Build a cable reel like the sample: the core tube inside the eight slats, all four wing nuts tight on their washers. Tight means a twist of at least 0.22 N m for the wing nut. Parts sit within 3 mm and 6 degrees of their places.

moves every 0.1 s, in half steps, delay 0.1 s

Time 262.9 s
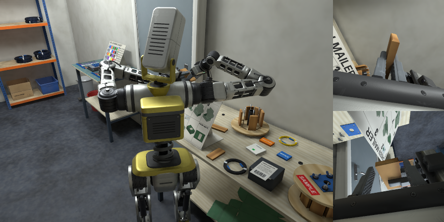C526 R535609590456570556421500439064e618597527 L531604600579500561526409466011e418584566

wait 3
R502496497499502502500 L500500500497500498500
R506488494495506504500 L500500500493500496500
R509478489493512507500 L500500500491500492500
R511472486492516509500 L500500500488500490500
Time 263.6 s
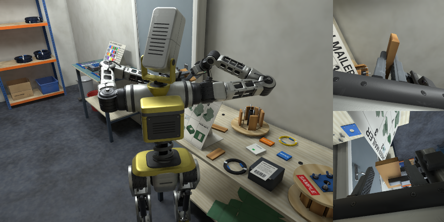C526 R536608589456571556420498440064e618596526 L531604600579500561525408469011e418585566

R513470484488520511500 L500500500483500486500
R513470487484522514500 L500500500479500484500
R509474494486524515500 L499500502479500484500
R504480498486524515500e489514538 L499500502479500484500
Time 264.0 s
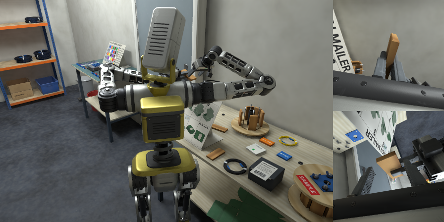C526 R539601586458572556413486453064e618596527 L531604600579500561516403480011e417589567

R498484499484524514500e490514546 L500500500480500483500
R497486501484524514500 L500500500480500483500
R498488503486524515500 L500500500479500484500
R498488503486524515500 L500500500479500484500
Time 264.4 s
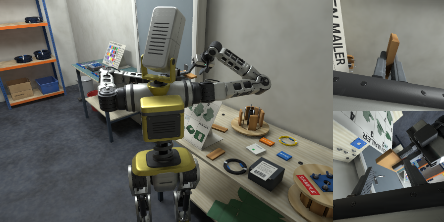C526 R539598586461574555408472472064e616599535 L531604600579500561503400495011e416595567

R499486502484524514500 L501498498480500483500
R498486503484524514500 L500500500478500483500e500518500
R498488503486524515500 L500500500478500483500e500514500
R496488502487524513500e488494526 L500500500479500484500
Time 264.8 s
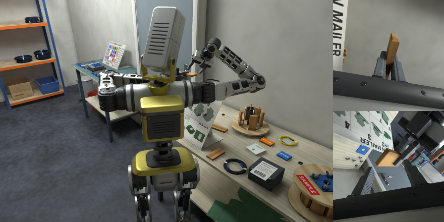C526 R538595587462576554409460492064e612600543 L531604600579500561491401512011e416599567

R497486501485524512500e489490524 L500500500479500484500
R499486502486524515503e489490521 L500500500480500483500
R499488502486524515500e488494518 L500502500480500483500
R498488503486524515494 L500500500479500484500
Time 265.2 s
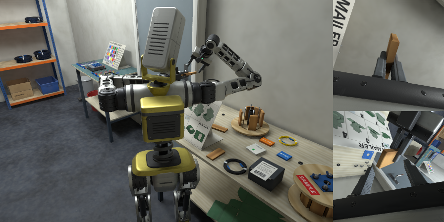C526 R538592587464577552414451513065e610598548 L531604600579500561479406527011e416604567

R495490504486524515500 L498498499479500484500
R495494504484524514485e491488511 L498500499480500483500
R494496506484524514500 L500500500480500483500
R493498507486524515493 L501500498479500484500
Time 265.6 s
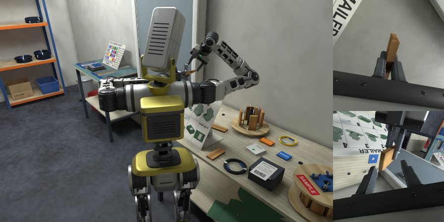C526 R537590588465579550424445534052e607596552 L531604600579500562468414541011e416609566

R495500508486524515500 L501500498479500484500
R495500508486524515494 L500500500479500484500
R492504509487522513500 L500500500479500484500
R490508512488520511497 L500500500480500483500
